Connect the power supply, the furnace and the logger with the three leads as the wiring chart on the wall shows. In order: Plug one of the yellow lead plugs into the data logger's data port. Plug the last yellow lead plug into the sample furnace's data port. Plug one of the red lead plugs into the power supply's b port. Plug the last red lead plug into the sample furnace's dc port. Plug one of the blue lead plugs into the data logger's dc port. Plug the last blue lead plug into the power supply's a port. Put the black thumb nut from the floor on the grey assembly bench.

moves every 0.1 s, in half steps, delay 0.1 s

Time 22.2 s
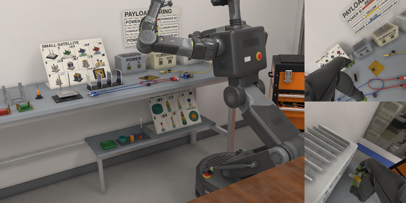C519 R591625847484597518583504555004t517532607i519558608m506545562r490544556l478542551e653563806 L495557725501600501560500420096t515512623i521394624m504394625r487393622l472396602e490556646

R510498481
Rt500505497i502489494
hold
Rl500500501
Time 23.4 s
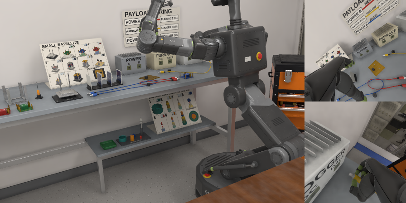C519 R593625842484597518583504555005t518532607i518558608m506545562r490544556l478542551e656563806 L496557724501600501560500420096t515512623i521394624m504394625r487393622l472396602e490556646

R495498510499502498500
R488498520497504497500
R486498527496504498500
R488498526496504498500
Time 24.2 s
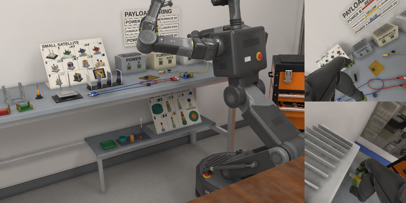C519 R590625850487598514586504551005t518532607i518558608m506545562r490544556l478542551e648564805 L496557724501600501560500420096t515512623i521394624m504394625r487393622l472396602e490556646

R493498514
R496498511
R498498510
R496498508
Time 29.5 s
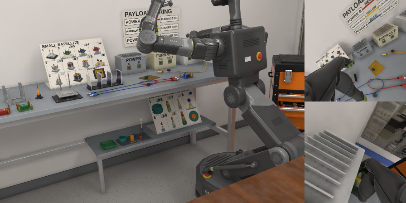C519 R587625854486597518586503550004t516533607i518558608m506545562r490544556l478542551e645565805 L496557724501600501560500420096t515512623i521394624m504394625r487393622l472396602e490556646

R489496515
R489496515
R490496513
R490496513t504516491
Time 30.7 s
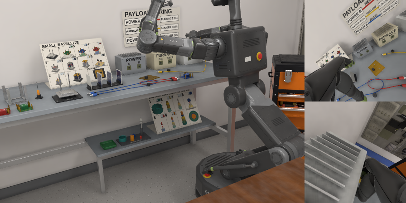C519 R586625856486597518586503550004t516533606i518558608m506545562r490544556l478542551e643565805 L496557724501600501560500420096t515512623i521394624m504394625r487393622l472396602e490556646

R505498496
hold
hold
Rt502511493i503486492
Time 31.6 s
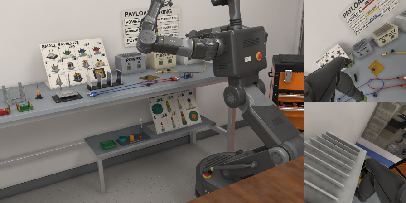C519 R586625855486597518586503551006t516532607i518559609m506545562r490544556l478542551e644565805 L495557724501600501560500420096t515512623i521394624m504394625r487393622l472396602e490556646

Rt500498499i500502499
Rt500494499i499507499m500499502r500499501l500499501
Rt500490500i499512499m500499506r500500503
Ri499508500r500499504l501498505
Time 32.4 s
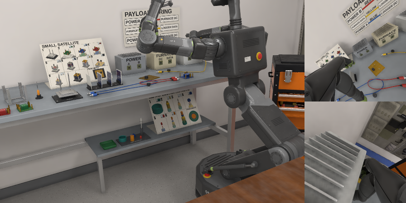C519 R587624855486597518586503551020t517523606i517570608m506544572r490541563l478540556e644565805 L496557724501600501560500420096t515512623i521394624m504394625r487393622l472396602e490556646

R498442439503484500500l500500502
R483448412503472500500m500500501
R462466393503462500500r500499501l501500502
R444480388504458502500
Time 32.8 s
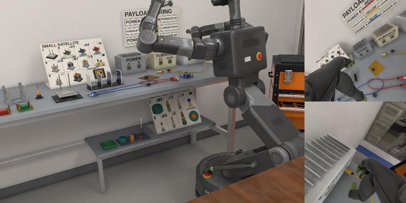C519 R585614842483597518579502561018t517524606i517570608m506543574r490541565l478540558e650558805 L496557724501600501560500420096t515512623i521394624m504394625r487393622l472396602e490556646

R431490385503458503500
R425488387503458503500
R422490390503458503500
R416492395503458503500
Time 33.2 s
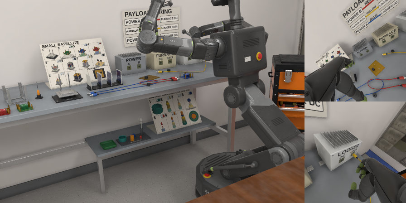C519 R571612819477596515558501582018t516524606i517570608m506543574r490540566l479539559e645556804 L495557724501600501560500420096t515512623i521394624m504394625r487393622l472396602e490556646

R405502410503458503500
R394512427503458503500
R383520442501458504500
R379520450501458504500
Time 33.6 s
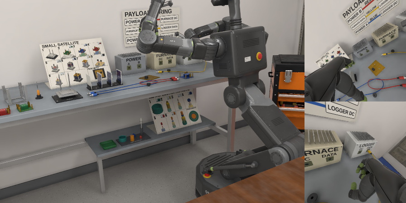C519 R550613802472595509532500595018t516524606i517570608m506543574r490540566l479539559e632555800 L495557724501600501560500420096t515512623i521394624m504394625r487393622l472396602e490556646

R379520456501458504500
R380522458501458507500
R388538461501460507500
R401550463501464507500
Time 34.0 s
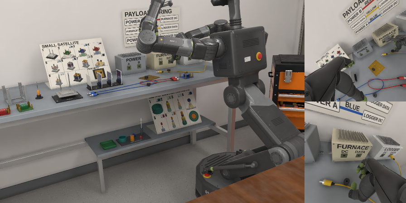C519 R526618793468595501504500600018t516524606i517570608m506543574r490540566l479539559e616559793 L495557724501600501560500420096t515512623i521394624m504394625r487393622l472396602e490556646

R427550473501472504500
R450538482501482504500
R478518493
R494506500
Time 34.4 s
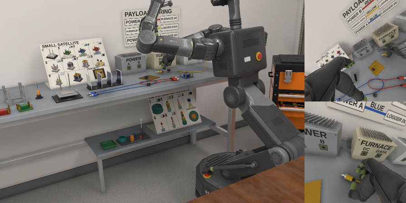C519 R511628787466594496487500599018t516524606i517570608m506543574r490540566l479539559e607566787 L495557724501600501560500420096t515512623i521394624m504394625r487393622l472396602e490556646

hold
hold
hold
hold
R490506501
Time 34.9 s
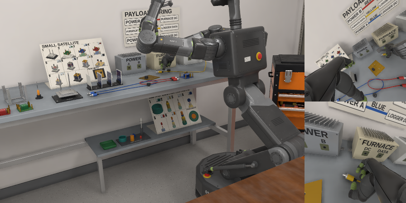C519 R511628787466594496487500599018t516524606i517570608m506543574r490540566l479539559e606567787 L495557724501600501560500420096t515512623i521394624m504394625r487393622l472396602e490556646

R479516502500498500500
R477524501e481540484
R484526503e489548491
R493524501e495546494
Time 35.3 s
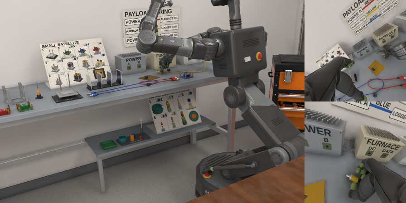C519 R507632788466594495486500599018t516524606i517570608m506543574r490540566l479539559e604571785 L495557724501600501560500420096t515512623i521394624m504394625r487393622l472396602e490556646

R498520501e498532494
Re499518496
Rl500499501
hold
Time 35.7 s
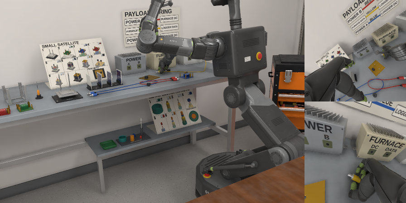C519 R506634788466594496485499599018t516524606i517570608m507543574r490540566l479539559e603577784 L496557724501600501560500420096t515512623i521394624m504394625r487393622l472396602e490556646

R503506500t501502500i501497500
Rt501505500i501495500
Ri501495500
Ri500495500
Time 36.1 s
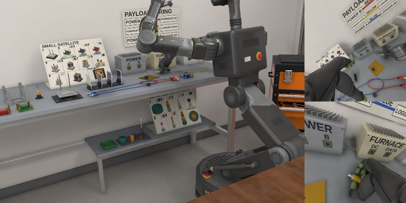C519 R506634788466594496486499599013t517527606i518567608m507543573r490540566l479539560e603577784 L495557724501600501560500420096t515512623i521394624m504394625r487393622l472396602e490556646

Ri500495500
Rt500501500i500495500
Rt500502500i501495500
Rt500504500i501495500
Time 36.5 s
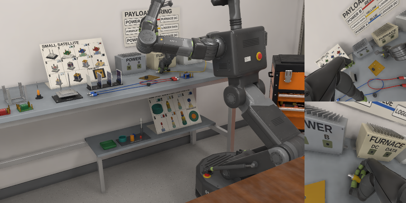C519 R506634788466594496485499599007t517530606i518561608m507543573r490540566l479539560e603577784 L495557724501600501560500420096t515512623i521394624m504394625r487393622l472396602e490556646

Rt500501500i501495500
Rt501505497i501494496m499500500r500500499l500501499
Rt501512494i502489492m500500497r500500497l500500498
Rt502517491i503485489l500500497
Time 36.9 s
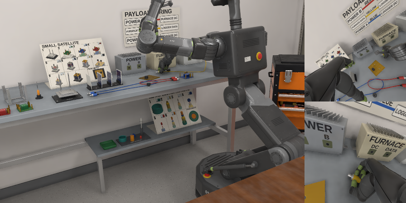C519 R506634788466594496485499599004t518531606i519558608m506543573r490540565l479539559e603577784 L495557724501600501560500420096t515512623i521394624m504394625r487393622l472396602e490556646

Rm500500497r500500497
R504504499t502517491i504483490m500500497r500500497l500501497
Rm500500497r500500497
Rm500500497r500500497l501501498
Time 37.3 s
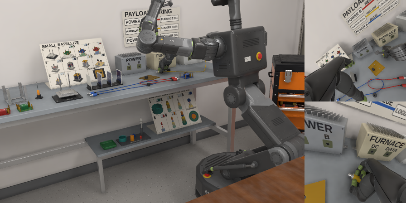C519 R506635788466594496486499599003t518533606i518558608m506543569r490540561l479539555e603577784 L495557724501600501560500420096t515512623i521394624m504394625r487393622l472396602e490556646

Rm500500497r500500497l500501498
hold
Rm500500497r500501498l500501498
hold
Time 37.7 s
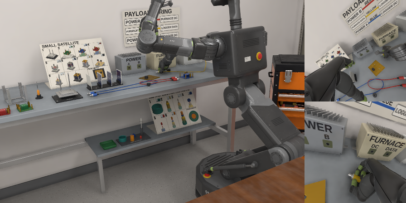C519 R506635788466594496486499599003t518533606i518558608m506543565r491540558l479541553e603578784 L495557724501600501560500420096t515512623i521394624m504394625r487393622l472396602e490556646

hold
Rm500502499r499501499l500501499
hold
R506486500497506500500e499502498
R507462502493514501500r500502499e496494498
R515442505487528500500t501515492
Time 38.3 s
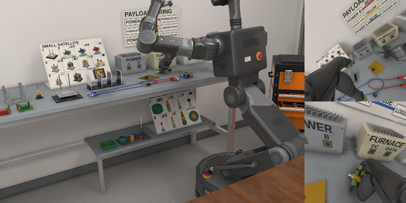C519 R506634788466594495487500599004t518533606i518558608m506545563r490541557l478542551e603578784 L495557724501600501560500420096t515512623i521394624m504394625r487393622l472396602e490556646

R527438511482540500500t501511495i503487493
R538444517480548501500t500507497i502490495m500500499r500501499
R545452522479550502500t500509495i502488493
R552462524480550504500t501511494i503487492
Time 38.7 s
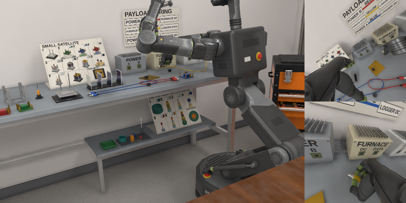C519 R510623790464593494511511599004t518533606i518558608m506545562r490543556l478542551e603574784 L495557724501600501560500420096t515512623i521394624m504394625r487393622l472396602e490556646

R558474525478548505500t501513493i503485491m500500501
R562486526480550507500t502515492i504484490
R565496527479550510500t502516490i504482488
R565502527481550511500
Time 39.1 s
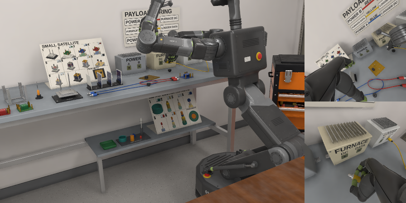C519 R521618795458590494543526587004t518533606i518558608m506545563r490544555l478542551e608572789 L495557724501600501560500420096t515512623i521394624m504394625r487393622l472396602e490556646

R565504527482550513500
R559508529485548513500t502516491
R551512535486548514500t501514492i503484489
R528516542488542513500t501511494i503486492m500500499
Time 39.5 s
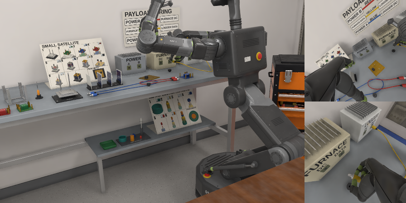C519 R532619801448586499566540563004t518533606i518558608m506545563r490544555l478542551e617576795 L495557724501600501560500420096t515512623i521394624m504394625r487393622l472396602e490556646

R505522543491532511500t500506497i501490495
R488522542495520507500
R484518534
R490510522
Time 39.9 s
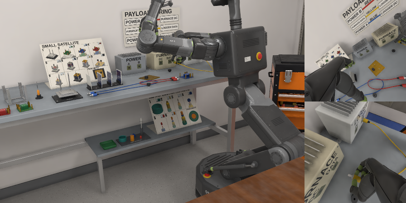C519 R534623810443582507575549544004t517533607i518558609m506545562r490544555l478542551e620579796 L495557724501600501560500420096t515512623i521394624m504394625r487393622l472396602e490556646

R498502510
hold
hold
hold
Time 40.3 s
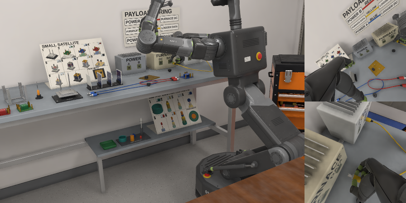C519 R533624813443582507576549543004t517533607i518558609m506545562r490544555l478542551e619580795 L495557724501600501560500420096t515512623i521394624m504394625r487393622l472396602e490556646

R498496510498502501500
R494496524497504500500
R493496529497504500500
R495496528499504498500
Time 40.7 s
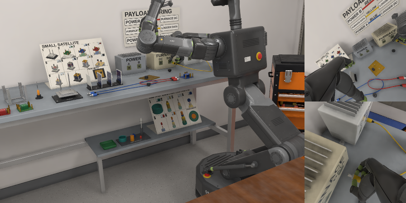C519 R532624816443582507576550541004t517533607i518558609m506545562r490544555l478542551e618579795 L495557724501600501560500420096t515512623i521394624m504394625r487393622l472396602e490556646

R495496525
R494496521500502500500
R496498517
R498496513
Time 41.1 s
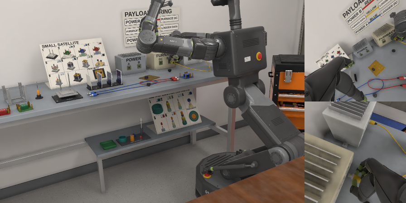C519 R530624821444582507577549540004t517533607i518558609m506545562r490544555l478542551e615578793 L495557724501600501560500420096t515512623i521394624m504394625r487393622l472396602e490556646

R498496510
R498496510
Rt501508496i502490494m500500501
Rt502508496
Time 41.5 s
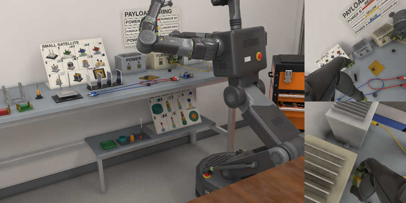C519 R529624822444582507577549540004t516533607i518558609m506545562r490544555l478542551e613578792 L495557724501600501560500420096t515512623i521394624m504394625r487393622l472396602e490556646

Rt502509495i502488493
Rt503511494i503486492
Rt503513493i504485490
Rt503515492i504483489
Rt503517491i504482488
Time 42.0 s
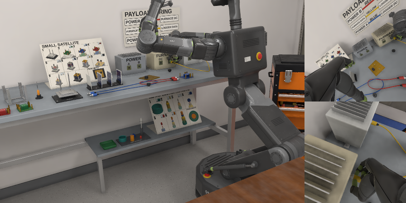C519 R529624822443582507577550540004t517533607i518558608m506545563r490544555l478542551e613577792 L495557724501600501560500420096t515512623i521394624m504394625r487393622l472396602e490556646

R501496504
R499496508
R498496513
R496496514
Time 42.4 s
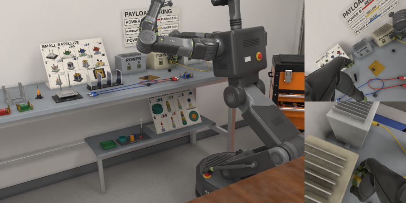C519 R529624823444582507577549540004t517533606i518558608m506545563r490544555l478542551e613577792 L495557724501600501560500420096t515512623i521394624m504394625r487393622l472396602e490556646

R496496517
R494496518
R494496518
R496496517
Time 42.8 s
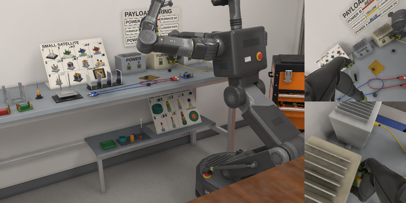C519 R528624824444582507577549540004t516533606i518558608m506545563r490544555l478542551e611577791 L496557724501600501560500420096t515512623i521394624m504394625r487393622l472396602e490556646

hold
hold
R496498514
R499498508
R501498504
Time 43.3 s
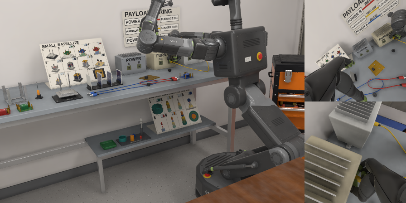C519 R528624824444582507577549539004t516533606i518559608m506545563r490544555l478542551e610577790 L496557724501600501560500420096t515512623i521394624m504394625r487393622l472396602e490556646

hold
hold
hold
hold
Li499500500m500507500r500502500
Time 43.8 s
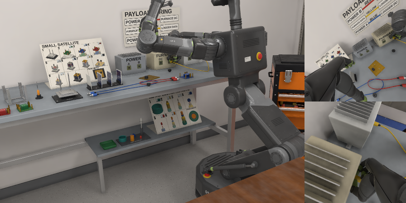C519 R528624824444582508577549540004t516533606i518558608m506545563r490544555l478542551e611577791 L495557724501600501560500420096t515512623i521394624m504394625r487393622l472396602e490556647

Li497500500m500533494r500520501l501508504
Li495500500m501555473r501551487l503537506
Lm502549457r502561457l507561486
Li497500500m502525462r502539448l506551460
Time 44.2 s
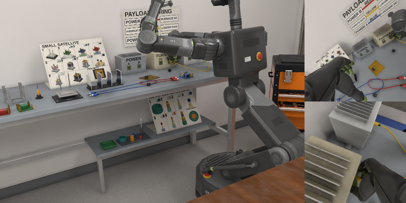C519 R528624824444582508577549540004t516533606i518558608m506545563r490544555l478542551e611577791 L495557724501600501560500420078t515512623i517395624m504442608r488435615l474423609e490556646

Lm501507480r502513465l504524457
Lm500502493r501501488l501504475
Lm500501495
Lt500498501i500507502m500500496r500500496l500499495
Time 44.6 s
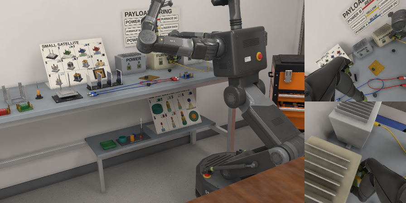C519 R528624824444582508577549540004t516533606i518558608m506545563r490544555l478542551e611577791 L495557724501600501560500420071t515512623i515395624m506457578r490460570l479462564e490556646

R504498502 Lt500492501i500512501
R507498499 Lt500488501i500515498
Lt500487501
hold
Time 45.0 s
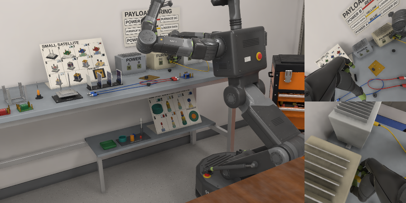C519 R528624824443582508577550540004t517533607i518558608m506545563r490544555l478542551e612577791 L495557724501600501560500420055t515504624i515410624m506456574r490460566l479461560e490556646

R506496500
R504496502t502513494i503486492 Lt500499497
Rt501505498i501495498
Rt500499500i500501500 Lt500498498i500501500
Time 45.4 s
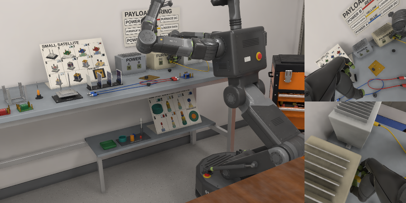C519 R528624824444582507577549540004t517533607i518558609m506545563r490544555l478542551e612577791 L495557724501600501560500420047t515496624i515412622m506456574r490460566l479461560e490556646

Rt500499500 Lt500495501i500505500m500500499r500499499l500500499
Rt500498500i500502499 Lt500500499i500500499m501500500r500499500l500500499
Rt500497500i500502499 Lt501501498i500498500m501500500l501500500
Rt500494500i499507499m500499502r500499501l500499501 Lt500502498m500500501
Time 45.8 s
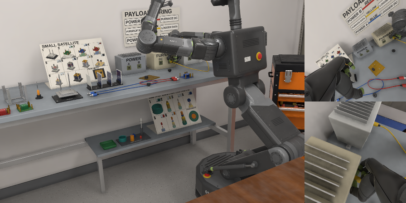C519 R528623825443582508577549540007t516531607i518560608m506545563r490544555l478542551e612577791 L495557724501600501560500420043t516493623i515414622m507456574r490460566l479461559e490556646

Rt500492499i499510500m500499505r500497503 Lt499501499i500499500
Rm500500506r500498504l501498505
Rt500498500m500500506r500500506l500499504
R502494496m500500505r500499506l500499506
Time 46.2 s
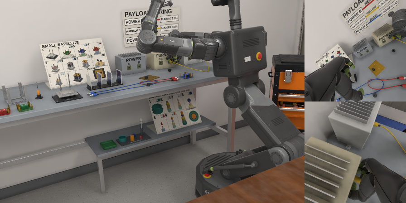C519 R529623825443582508577549540020t516522606i517570608m506545568r490541559l479540554e612577791 L495557724501600501560500420045t515495621i515412622m506456575r490459566l479461560e490556646

R508474485500498500500m500499504
R518452474499494498500m500499503r500499503l501499503
R535434470499476493500i500499499r500500502
R552428472501458486500
